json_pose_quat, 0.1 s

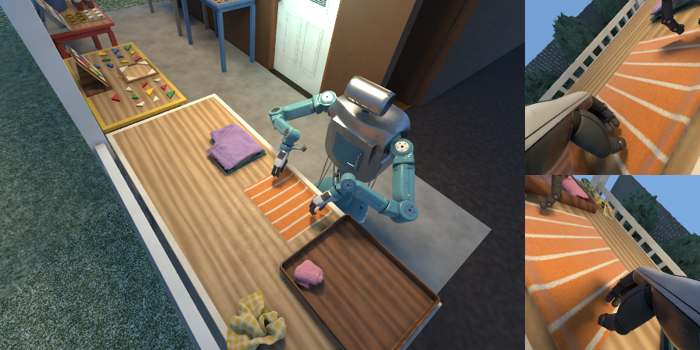R 552 -130 840, 0 0 -100, 96 27 0, 24, tips 15 26 124, 21 65 125, 4 66 125. L 554 162 840, 0 0 -100, -96 29 0, 20, tips 15 -29 124, 21 -65 125, 4 -64 125. Base. Camera 1242 539 1970, -41 -48 -77, -79 61 4
{"right": {"position": [0.552, -0.130, 0.840], "rotation": [0.000, 0.605, 0.796, 0.003], "gripper": 0.024, "thumb": [0.015, 0.026, 0.124], "index": [0.021, 0.065, 0.125], "middle": [0.004, 0.066, 0.125]}, "left": {"position": [0.554, 0.162, 0.840], "rotation": [0.000, 0.597, -0.803, 0.001], "gripper": 0.020, "thumb": [0.015, -0.029, 0.124], "index": [0.021, -0.065, 0.125], "middle": [0.004, -0.064, 0.125]}, "base": [0.000, 0.000, 0.000]}

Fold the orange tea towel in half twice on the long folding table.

{"right": {"position": [0.589, -0.139, 0.859], "rotation": [0.000, 0.640, 0.769, 0.002], "gripper": 0.023, "thumb": [0.015, 0.028, 0.125], "index": [0.021, 0.065, 0.126]}, "left": {"position": [0.592, 0.170, 0.858], "rotation": [0.000, 0.631, -0.776, 0.001], "gripper": 0.022, "thumb": [0.015, -0.028, 0.124], "middle": [0.004, -0.065, 0.125]}}
